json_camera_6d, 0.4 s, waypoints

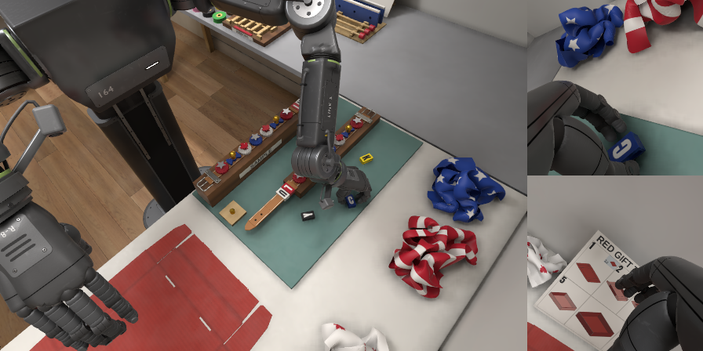R -168 112 333, 9 55 83, 67 59 -46, 81, tips 13 -10 103, 18 89 104, 3 89 105, -11 90 102, -24 88 86. L 214 59 777, 9 55 83, -98 20 -2, 28, tips 13 -20 104, 20 -60 105, 5 -60 105, -8 -34 55, -18 -33 49. Base. Camera 723, -9 -55 -83
{"right": {"position": [-0.168, 0.112, 0.333], "rotation": [0.739, -0.596, 0.315, 0.668, 0.586, -0.459], "gripper": 0.081, "thumb": [0.013, -0.010, 0.103], "index": [0.018, 0.089, 0.104], "middle": [0.003, 0.089, 0.105], "ring": [-0.011, 0.090, 0.102], "little": [-0.024, 0.088, 0.086]}, "left": {"position": [0.214, 0.059, 0.777], "rotation": [0.172, 0.813, -0.556, -0.981, 0.196, -0.017], "gripper": 0.028, "thumb": [0.013, -0.020, 0.104], "index": [0.020, -0.060, 0.105], "middle": [0.005, -0.060, 0.105], "ring": [-0.008, -0.034, 0.055], "little": [-0.018, -0.033, 0.049]}, "base": [0.000, 0.000, 0.000]}

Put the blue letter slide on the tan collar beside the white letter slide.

{"right": {"position": [-0.168, 0.112, 0.333], "rotation": [0.739, -0.595, 0.316, 0.668, 0.586, -0.459], "gripper": 0.081, "thumb": [0.013, -0.010, 0.103], "index": [0.018, 0.089, 0.104], "middle": [0.003, 0.089, 0.105], "ring": [-0.011, 0.090, 0.102], "little": [-0.024, 0.088, 0.086]}, "left": {"position": [0.215, 0.061, 0.781], "rotation": [0.171, 0.812, -0.558, -0.981, 0.195, -0.017], "gripper": 0.026, "thumb": [0.013, -0.021, 0.104], "index": [0.020, -0.057, 0.105], "middle": [0.005, -0.057, 0.105], "ring": [-0.009, -0.034, 0.055], "little": [-0.018, -0.033, 0.050]}, "base": [0.000, 0.000, 0.000]}
